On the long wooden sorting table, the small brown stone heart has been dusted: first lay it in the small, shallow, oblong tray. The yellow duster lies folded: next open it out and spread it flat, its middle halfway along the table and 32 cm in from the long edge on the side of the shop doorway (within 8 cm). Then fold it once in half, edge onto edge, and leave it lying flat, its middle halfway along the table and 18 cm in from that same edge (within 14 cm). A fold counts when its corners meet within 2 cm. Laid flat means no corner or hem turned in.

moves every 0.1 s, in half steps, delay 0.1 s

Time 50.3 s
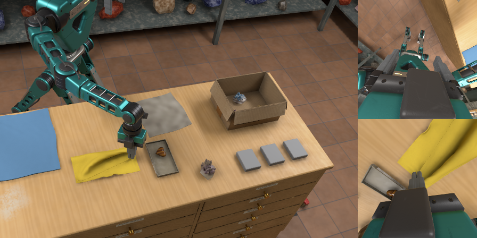C548 R502825488505599489403508524001e437771533 L471752620500600500458500409094e487712691

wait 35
R507490483495504493500
R513480468489508484500
R517484456482514480500
R520494453480516480500
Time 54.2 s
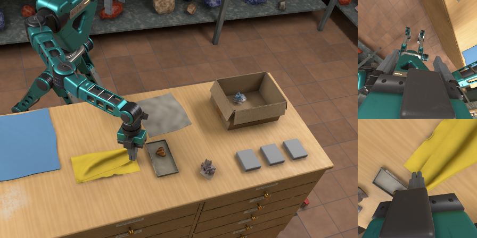C548 R504822484512598483405516527001e436770533 L471752620500600500458500409094e487712691

R519506459483514484500
R514514470488510487500
R507510483
hold
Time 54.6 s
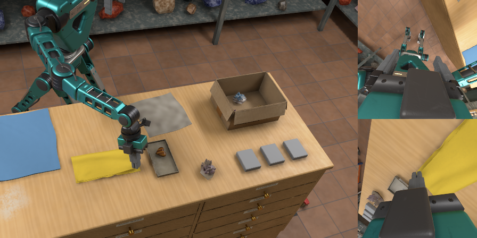C548 R508824476521594471411530533001e435772532 L471752620500600500458500409094e487712691

hold
hold
R503510495497500495500
R508518491494500491513
R510512492
